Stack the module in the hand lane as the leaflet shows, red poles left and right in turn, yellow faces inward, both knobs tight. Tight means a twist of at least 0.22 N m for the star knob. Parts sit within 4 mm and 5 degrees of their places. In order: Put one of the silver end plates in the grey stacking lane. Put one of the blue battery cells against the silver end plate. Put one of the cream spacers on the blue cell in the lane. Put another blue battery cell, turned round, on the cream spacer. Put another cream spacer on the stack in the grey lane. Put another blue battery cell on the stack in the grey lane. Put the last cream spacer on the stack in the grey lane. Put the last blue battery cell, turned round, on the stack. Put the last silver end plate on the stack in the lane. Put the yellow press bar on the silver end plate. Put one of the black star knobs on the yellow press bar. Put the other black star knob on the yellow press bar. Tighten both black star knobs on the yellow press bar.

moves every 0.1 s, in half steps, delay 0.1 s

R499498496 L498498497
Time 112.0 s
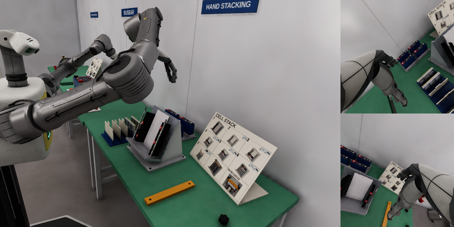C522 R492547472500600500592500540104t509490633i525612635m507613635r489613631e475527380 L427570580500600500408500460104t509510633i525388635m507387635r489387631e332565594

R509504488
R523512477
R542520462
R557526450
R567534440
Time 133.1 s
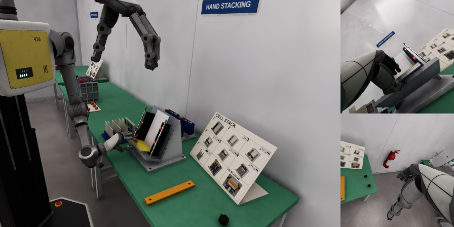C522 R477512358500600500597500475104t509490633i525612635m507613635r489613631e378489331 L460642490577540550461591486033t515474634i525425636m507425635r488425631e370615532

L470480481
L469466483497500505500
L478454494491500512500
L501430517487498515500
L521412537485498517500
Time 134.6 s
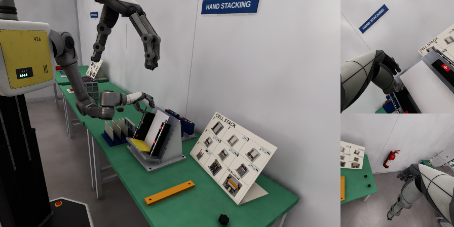C522 R477512358500600500597500475104t509490633i525612635m507613635r489613631e378489331 L482596518554576536433565464032t515473634i525425636m507425635r488425631e383611548

L575462586490496516500e570474521
L576470588490496516500e570470524
L579480591488498517500e567468527
L580490590487498515500e565464528
L580500590487496515500e562462528
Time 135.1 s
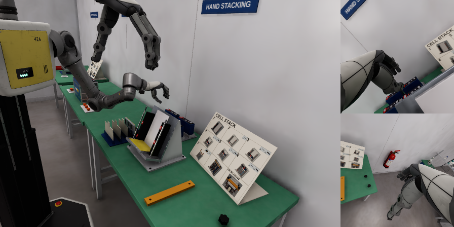C522 R478512358500600500597500475104t509490633i525612635m507613635r489613631e378489331 L499589538542586529426551457032t515473634i525425636m507425635r488425631e396605553

L579510591488496517500e558460526
L577522589486496518500e556460522
L575532586486496518500e552460521
L572544583486496518500
L569556578485496517500
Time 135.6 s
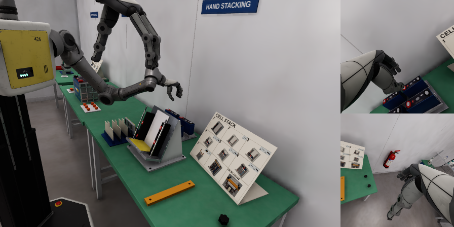C522 R478512359500600500597500475104t509490633i525612635m507613635r489613631e378489331 L519593559527594520420533451032t515473634i525425636m507425635r488425631e410596560

L564570572485496517500
L556580565486498518500
L546590555486496518500
L537596547487496515500
L524598534488496514500
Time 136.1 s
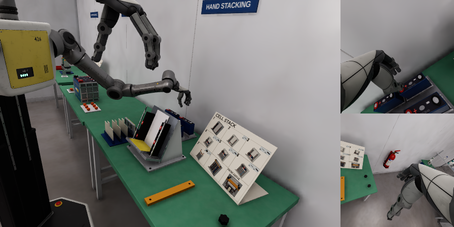C522 R478512359500600500597500475104t509490633i525612635m507613635r489613631e377489331 L535612575510599508417513446032t515473634i525425636m507425635r488425631e422586561

L514590525491496512500
L506570511493498508500
L501550504494498505500
L497528502
hold
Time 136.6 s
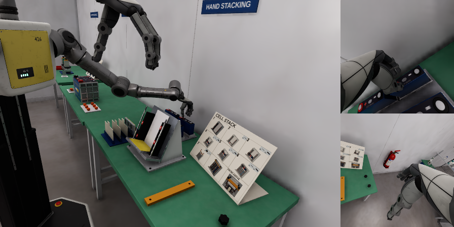C522 R478512359500600500597500475104t509490633i525612635m507613635r489613631e377489331 L539632580500600499417500444032t515473634i525425636m507425635r488425631e429581557

hold
hold
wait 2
L496498498
hold
hold
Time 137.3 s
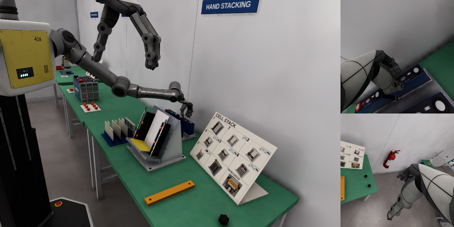C522 R478512359500600500597500475104t509490633i525612635m507613635r489613631e377489331 L539633580500600499417499444032t515473634i525425636m507425635r488425631e429581557

hold
L497518500503500500500t499504500i500496500m500496500r500496500
L498536501t499507500i500493500m500493500r500492500
L499542498t499509500i500491500m500491500r500490500
L497532500
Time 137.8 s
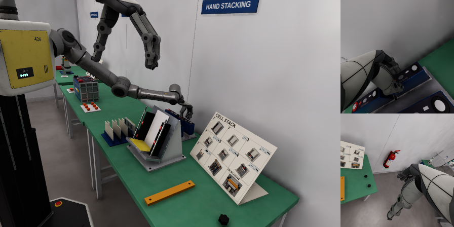C522 R477512359500600500597500475104t509490633i525612635m507613635r489613631e377489331 L539638581499600500418500443042t514478634i525420636m507420635r488420631e430581555

L497528500
L496522501
L497512500
L497504500
hold
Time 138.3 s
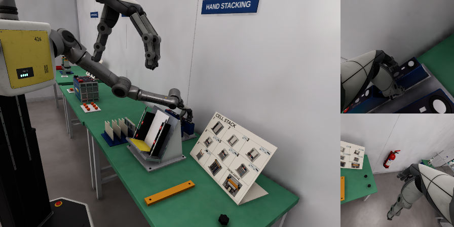C522 R478512359500600500597500475104t509490633i525612635m507613635r489613631e377489331 L539644581500600500417500443051t513483634i525416636m507416635r488415631e431580553

hold
Lt500497500i500502500m500502500r500502500
Lt501494500i500505500m500505500r500505500
Li500505500
Lt501496500i500506500m500505500r500505500
Lt501497500i500506500m500505500r500505500
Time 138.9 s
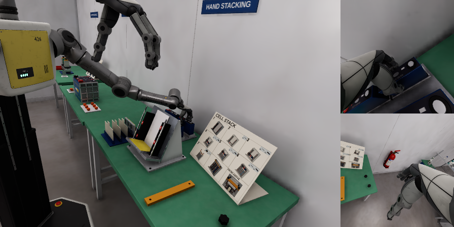C522 R478512359500600500597500475104t509490633i525612635m507613635r489613631e377489331 L539644581500600500417500443041t514478634i525420636m507420635r488419631e431580553

Lt500497500i500502500m500505500r500505500
Lt501497500i500500499m500499500r500505500
Lt500500501r501500500
Lt501486497i499511498m500505498r500503499
Lt503470490i498520495m500511497r500506498
Lt505459482i498527492m500515495r500508498
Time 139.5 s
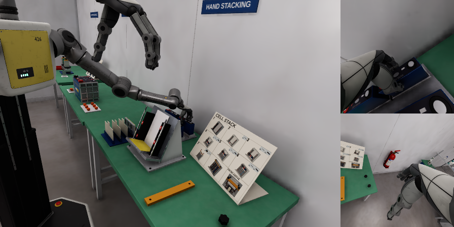C522 R478512359500600500597500475104t509490633i525612635m507613635r489613631e377489331 L539644581500600500417500444036t514474634i525422635m507421635r489422632e431580553

Lt504460483m499513496
Lt504460483m499514496
L496496498t504460483i497526492
L496494498t504460483
L496480498t504460483
L496464498t504460483
L497446500500500497500t504460483
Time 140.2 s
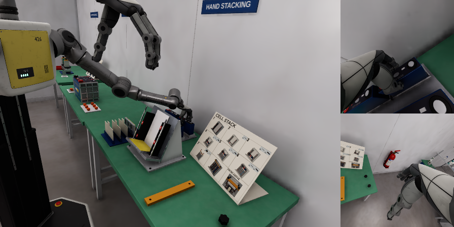C522 R478512359500600500597500475104t509490633i525612635m507613635r489613631e377489331 L539644581499600500418500443033t515473634i526424635m506424635r489423631e431581553

L496432498502502496500t504459482
L492408493505504491500t504459482e486506524
L490394487509506488500t504459482e480510526
L484386480510506484500t504459482e474514525
L479384473510508484500t504459482
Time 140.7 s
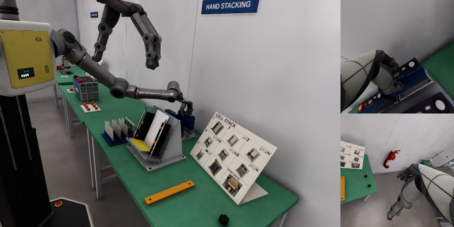C522 R478511359500600500597500475104t509490633i525612635m507613635r489613631e377489331 L538628580505600504416506445033t515473634i526425636m506424635r489424631e425584559

L473382463509508483500t504459482
L468386456509508483500t504459482
L461394447509506483500t504459482
L459396441511506481500t504459482
L454404435509506483500t504459482
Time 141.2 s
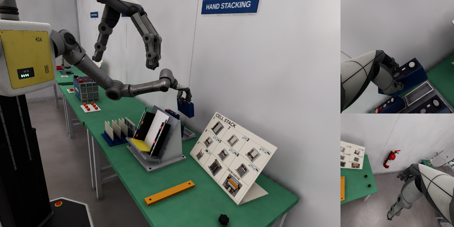C522 R478512359500600500597500475104t509490633i525612635m507613635r489613631e377489331 L532602571520597512415523452033t515474634i526425636m506424635r489424631e417589563

L450410433509506483500t504458482
L446418428509506483500t504458483m500512496e486516488
L442424423509506483500t504458483e486514485
L438432421509506483500t504458482e487516480
L435440417509504483500t504458482e486520473
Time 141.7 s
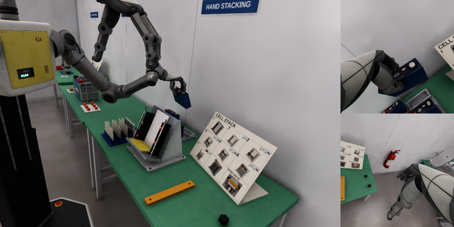C522 R478512359500600500597500475104t509490633i525612635m507613635r489613631e377489331 L521582554536592518418540459033t515474634i526426636m507425635r489424631e412594561

L432446413506504482500t504458482e488522469
L429452413506504482500t504458482e486522465
L427464413508504484500t504458482e483524462
L425472411509502483500t504458483e482524461
L423482411508502484500t505458483e475526458
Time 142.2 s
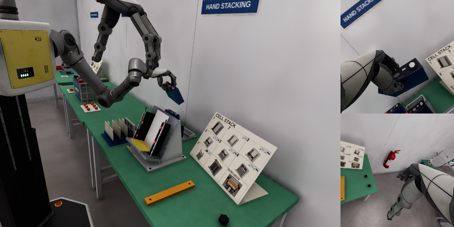C522 R478512359500600500597500475104t509490633i525612635m507613635r489613631e377489331 L505571533550584523424555465033t514474634i526426636m507425635r489424631e407600553

L421490412508502484500t505458483e470526458
L419500413508502484500t505458483e464528460
L418508414508500484500t505458483r500505499e460528462
L418518417506500485500t505458483e454528465
L418528422506500485500t505458483e448526469
